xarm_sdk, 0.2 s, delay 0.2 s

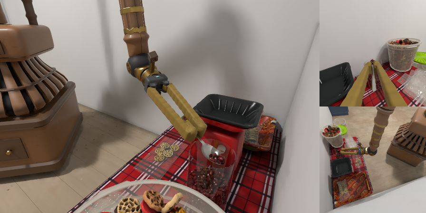R 694 783 184, 89 32 -31, 33 -94 -1, 5. Camera 1043 641 426, -89 15 -43, 17 98 -1
arm.set_servo_cartesian([694.1, 783.4, 184.3, -178.7, -71.7, 18.1])
arm.set_gripper_position(31)

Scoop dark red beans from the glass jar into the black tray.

arm.set_servo_cartesian([687.7, 779.3, 178.7, -179.6, -84.4, 19.5])
arm.set_gripper_position(0)
